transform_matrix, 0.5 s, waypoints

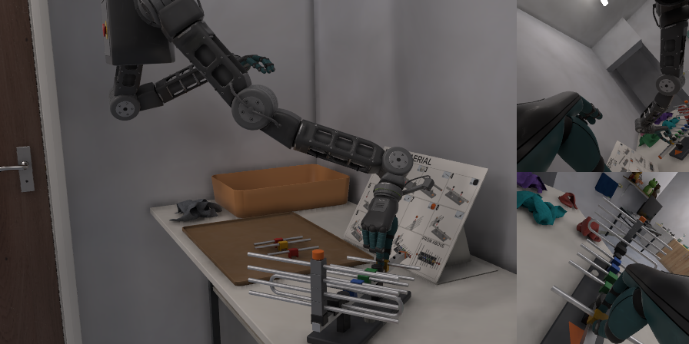R 440 -550 97, -2 -2 -100, -76 -65 3, 2, tips 15 35 124, 16 59 125, 7 44 63, -10 42 56. L 359 121 459, 25 -66 -71, -24 67 -70, 96, tips 15 12 123, 21 -106 124, 4 -106 125, -13 -107 122. Base. Camera -186 -1776 579, 27 94 -20, 96 -28 -4
right matrix: 0.654 -0.756 -0.022 0.440 -0.757 -0.654 -0.024 -0.550 0.004 0.033 -0.999 0.097; gripper: 0.002; thumb: 0.015 0.035 0.124; index: 0.016 0.059 0.125; middle: 0.007 0.044 0.063; ring: -0.010 0.042 0.056
left matrix: -0.938 -0.243 0.245 0.359 -0.345 0.667 -0.660 0.121 -0.003 -0.704 -0.710 0.459; gripper: 0.096; thumb: 0.015 0.012 0.123; index: 0.021 -0.106 0.124; middle: 0.004 -0.106 0.125; ring: -0.013 -0.107 0.122
base: 0.000 0.000 0.000

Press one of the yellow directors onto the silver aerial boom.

right matrix: 0.656 -0.755 -0.017 0.440 -0.755 -0.655 -0.019 -0.548 0.003 0.026 -1.000 0.112; gripper: 0.007; thumb: 0.015 0.031 0.124; index: 0.015 0.063 0.125
